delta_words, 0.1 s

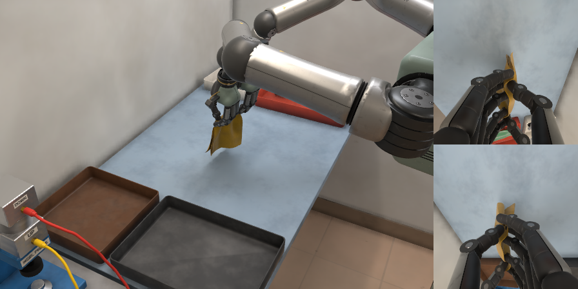R 77 745 1306, -17 98 6, 77 18 -62, 0, tips 0 -11 144, 23 -6 144, 0 7 148, -23 -2 146. L 15 745 1227, -10 98 16, -77 -17 61, 1, tips 0 11 144, 23 5 144, 0 -7 148, -23 3 145. Base. Camera 933, 0 56 83, 100 0 0

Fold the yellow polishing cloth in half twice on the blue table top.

R right 1 tipaway 0 close 1t500512495i500500500m500491496r500496498 L right 1 up 1 tipaway 0 close 1t500490495i500501499m500510496r500502499 B458460534
